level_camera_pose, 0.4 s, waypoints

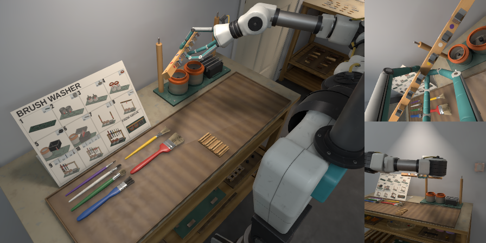R 21 566 926, -80 56 22, 51 83 -23, 16, tips 0 -22 199, 4 10 196, -5 10 196. Base. Camera 851, 1 72 70, 100 -2 0
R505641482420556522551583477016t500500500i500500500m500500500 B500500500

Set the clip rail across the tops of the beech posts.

R514624511415514551517599500001t500520494i491484494m510488494
